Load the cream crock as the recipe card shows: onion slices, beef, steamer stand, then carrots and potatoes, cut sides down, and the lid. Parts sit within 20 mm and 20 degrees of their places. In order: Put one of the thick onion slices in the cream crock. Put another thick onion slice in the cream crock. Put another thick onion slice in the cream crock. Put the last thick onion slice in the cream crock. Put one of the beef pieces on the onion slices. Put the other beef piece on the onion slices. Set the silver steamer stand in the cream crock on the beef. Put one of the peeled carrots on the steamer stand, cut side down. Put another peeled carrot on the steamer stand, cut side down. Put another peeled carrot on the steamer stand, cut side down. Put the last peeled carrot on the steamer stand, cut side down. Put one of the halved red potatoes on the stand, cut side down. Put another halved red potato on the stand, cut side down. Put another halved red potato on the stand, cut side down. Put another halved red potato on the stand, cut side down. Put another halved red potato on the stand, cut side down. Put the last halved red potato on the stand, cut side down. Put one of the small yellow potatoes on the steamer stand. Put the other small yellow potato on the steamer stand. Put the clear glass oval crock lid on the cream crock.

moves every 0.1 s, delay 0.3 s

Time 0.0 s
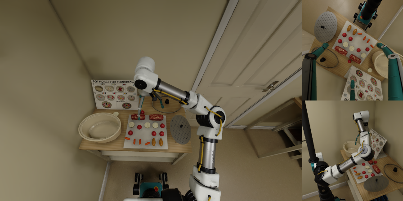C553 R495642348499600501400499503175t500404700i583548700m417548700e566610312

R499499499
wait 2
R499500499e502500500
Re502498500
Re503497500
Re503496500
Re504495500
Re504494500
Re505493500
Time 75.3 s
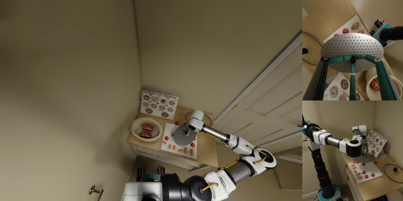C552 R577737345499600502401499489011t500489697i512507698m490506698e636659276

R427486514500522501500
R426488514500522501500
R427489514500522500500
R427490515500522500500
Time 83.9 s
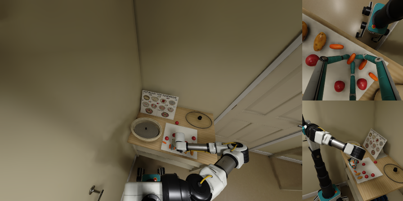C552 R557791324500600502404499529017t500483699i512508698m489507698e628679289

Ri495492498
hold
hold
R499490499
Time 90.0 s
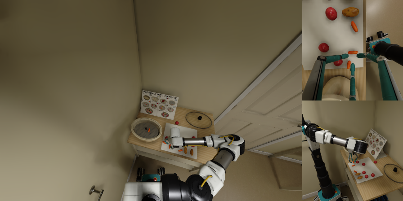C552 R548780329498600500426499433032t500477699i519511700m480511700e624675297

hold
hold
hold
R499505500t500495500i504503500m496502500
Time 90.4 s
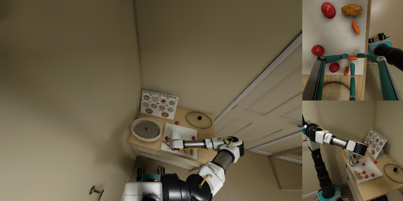C552 R549786328498600501427499431032t500477699i519511700m480511700e624677297

R498511500
R498515501
R499514501e497503503
R500509501e498501502
hold
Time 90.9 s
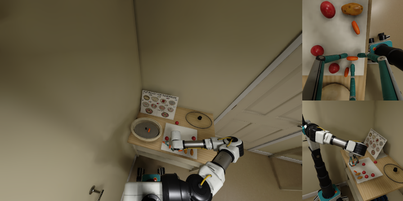C552 R549788329498600501427499432040t500473699i522513700m477513700e623677297

R499500499500500500500
hold
hold
Rt500502500i498498500m503499500
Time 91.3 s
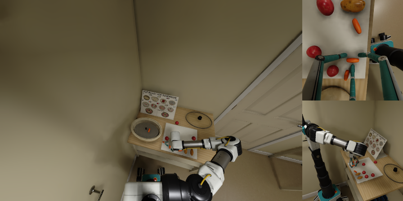C552 R549792329498600500427499431041t500473699i523514700m477513700e622678298

Rt500508500i493496500m508496500
Rt500512500i489494500m511494500
Rt500512500i489494500m510494500
Rt500503500i496498499m504497499
Rt500504498i492496497m509495496
Rt500507496i490495495m513492494
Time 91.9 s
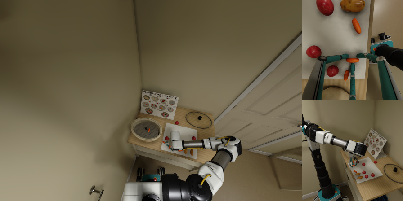C552 R549792329498600500427499431022t500483699i515509700m485509700e622678298

Rt500507497i490496496
Ri491498497
hold
Ri491499498
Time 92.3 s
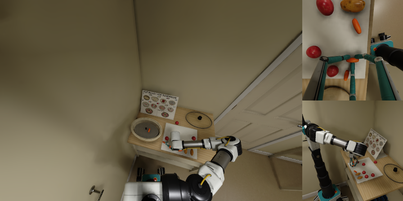C552 R549792329498600500427499431016t500486698i512505698m486508699e622678298

Ri491500498
hold
R498494500
R498486501
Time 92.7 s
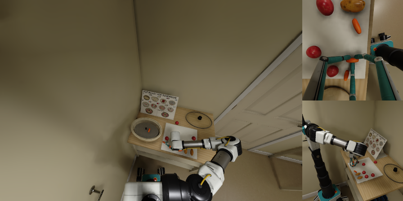C552 R549792329498600500427499431016t500486698i512506698m486508699e622678298

R493473502
R484460502500500501500
R473450505
R464447509501500502500t500504499i490500497
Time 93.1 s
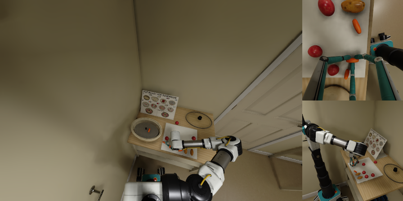C552 R549788329498600500427499431016t500486698i512506698m486508699e623677298

R457447515501500503500
R452450518501500504500e479480529
R449453521501500504500
R448455525501500504500
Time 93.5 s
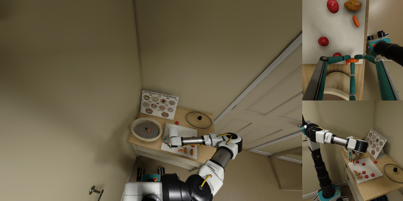C552 R540774332496600501427498432016t500486698i511507698m485508699e621673302

R447459528501500504500
R446463531500500504500i492500498
R446467532501500504500
R445471533501500505500e462487528
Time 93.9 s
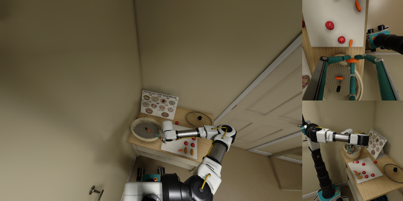C552 R524759339492600503427496432016t500486698i511507698m485508699e613666312

R444475534501500505500
R443479536501500505500
R445487538502500504500
R449498538502500504500t499503499m514493494
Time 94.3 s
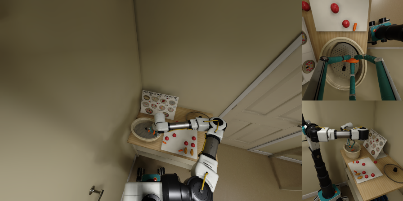C552 R504747352486599503428492432016t500486698i511507698m485508699e597661326

R459515532
R471532523
R484547513e482526504
R493557505501500501500e489531500
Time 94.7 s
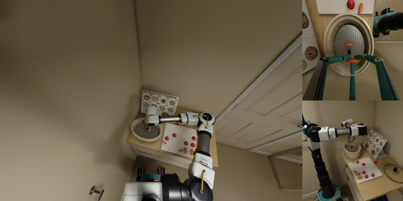C552 R487746365482598504428490431016t500486698i511507698m485508699e582662333

R498558501
R499553499
R498542499
R498531498
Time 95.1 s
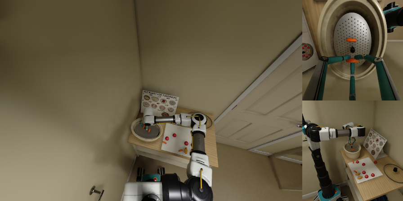C553 R484761368482598504428490431016t500486698i511507698m485508699e578668334

R498519499
R499509498
hold
hold
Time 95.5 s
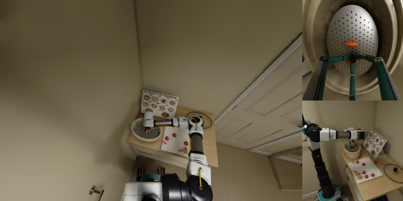C553 R483775368481598505428490431016t500486698i511507698m485508699e576677333

R499499499
hold
Rt499502500i494501499m511495497
Rt500501500i498500500m504498499
R499500499t500499500i501500500m499500500
R499499499i501501500m499500500
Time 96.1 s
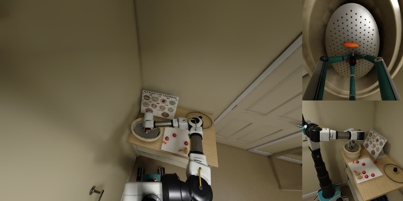C552 R483776368481598505428490431016t500486698i511507698m485508699e575679333

R500497499t500498500i502501500m499501500
R500490499t500497500i503502500m499501499
R500480499t500497500i503502500m498501499
R499465499t500497500i504503500
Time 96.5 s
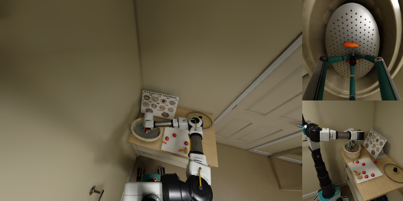C552 R483776368481598505428490431019t500485698i512507698m483509699e575679333

R500453498t500497501i504502501m499501501e508472503
R506449493t500497501i503502501
R516452486500500499500i502501501
R529465476499500498500t500498500
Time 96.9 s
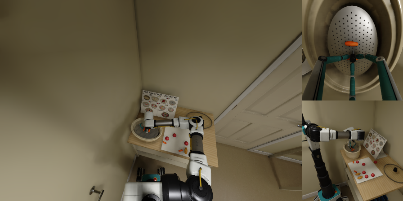C553 R483771368481598505428490431026t500482698i516509698m481510699e576676333

R541477468499501497500m500501500
R551490461498501497500
R556498458498501496500t500500501
R558505458498501496500e551498469
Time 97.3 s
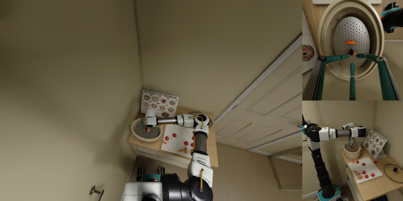C552 R490755364482598505428491431031t500478699i519511699m481511700e587666331

R557509460498501496500e549497467
R557513462499501496500
R557516463499501496500
R558519465499501496500
